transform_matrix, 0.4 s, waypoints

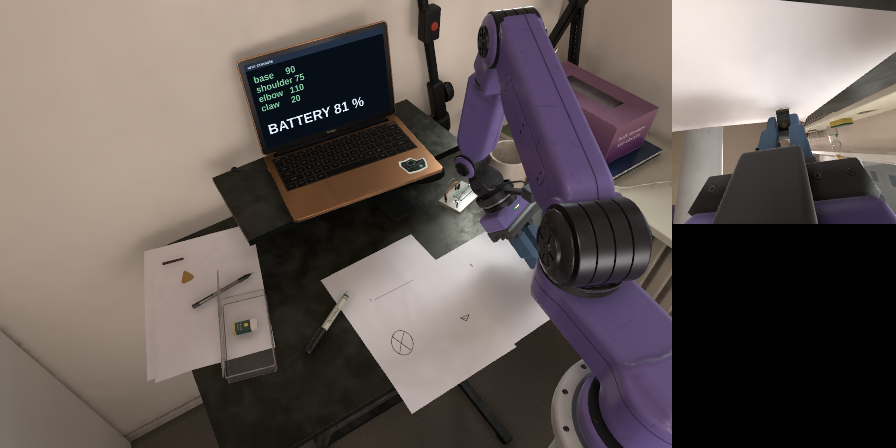R 306 -223 30, -70 -23 -68, 31 -95 0, 18. Camera -29 309 737, 63 -27 -73, -48 -87 -9
matrix: 0.648 0.309 -0.696 0.306 0.209 -0.951 -0.227 -0.223 -0.732 0.001 -0.681 0.030; gripper: 0.018

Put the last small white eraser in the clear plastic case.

matrix: 0.653 0.303 -0.694 0.307 0.209 -0.953 -0.219 -0.220 -0.728 -0.002 -0.686 0.044; gripper: 0.013
